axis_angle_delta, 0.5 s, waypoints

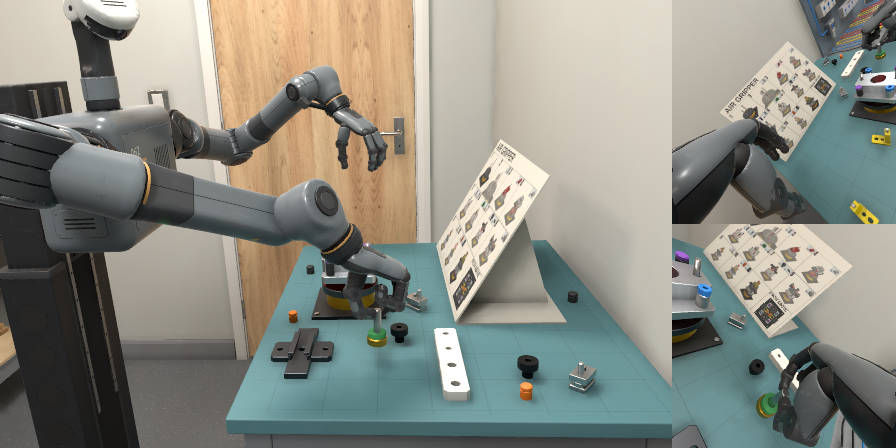R 572 -246 75, 0 0 -100, 93 36 0, 1, tips 17 32 107, 25 54 109, 6 45 64, -13 42 57. L 516 291 221, 0 0 -100, -91 43 0, 60, tips 17 -8 124, 27 -84 125, 6 -85 125, -16 -85 121. Base. Camera 595 -1046 467, -10 95 -28, 99 9 -6

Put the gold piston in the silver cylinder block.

right position: -5.8 8.1 6.2; rotation: -0.02 0.02 1.00 8.1; gripper: 0.0; thumb: 0.2 1.0 -0.4; index: -0.1 -0.9 -0.6; middle: 0.0 0.0 0.0; ring: 0.0 0.1 -0.1
left position: 0.0 0.0 0.1; rotation: -0.82 -0.55 -0.17 0.1; gripper: 5.9; thumb: 0.0 0.0 0.0; index: 0.0 -0.1 0.0; middle: 0.0 -0.1 0.0; ring: 0.0 0.0 0.0
base: 0.0 0.0 0.0
